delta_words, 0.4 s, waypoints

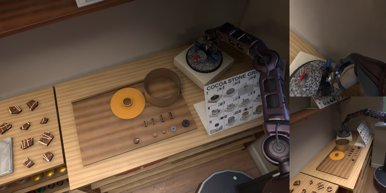R 267 953 819, -1 100 0, -26 0 97, 20, tips 13 22 104, 20 53 105, 5 55 105, -9 36 47, -18 35 43. Base. Camera 1156, -6 88 47, 100 7 0

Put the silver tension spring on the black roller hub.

R down 17 away 1 tipaway 0 close 15t501511497i499496499m500494498r500500500l501499501 B500500500
